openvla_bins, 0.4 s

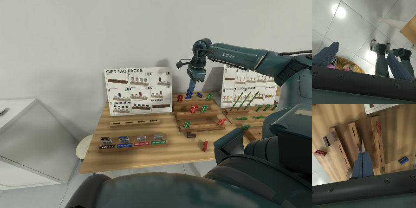R 195 -83 577, 1 74 67, -9 -67 74, 0. L -485 223 232, 0 74 67, 88 -32 35, 110. Base. Head -28 42. Camera 534, 0 -74 -67

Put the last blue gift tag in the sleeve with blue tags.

73 151 103 128 128 128 0 128 128 128 128 128 128 255 128 128 128 128 128
